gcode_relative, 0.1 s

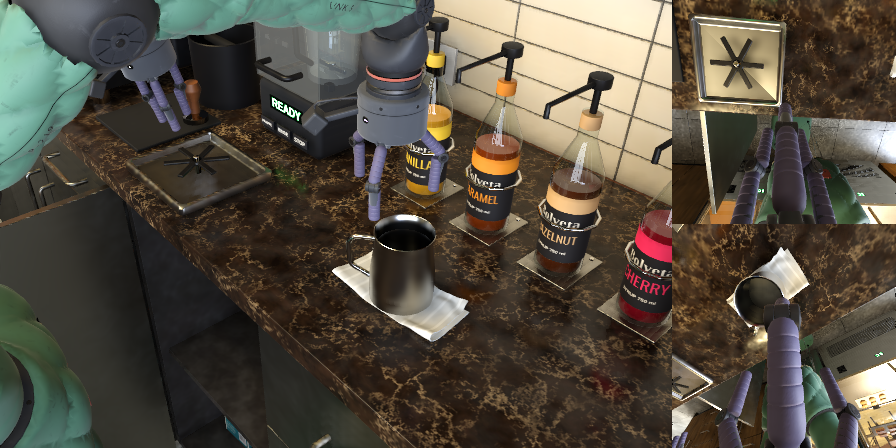R 558 -267 210, 1 0 -100, -3 -100 0, 102. L 473 138 196, 26 0 -96, 51 -85 14, 33. Camera 35 -782 681, 53 62 -58, 76 -65 0

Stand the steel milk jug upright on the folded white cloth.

T1 G91 G1 X-0.4 Y-0.5 Z0.3
T2 G91 G1 X0.4 Y0.0 Z-0.1
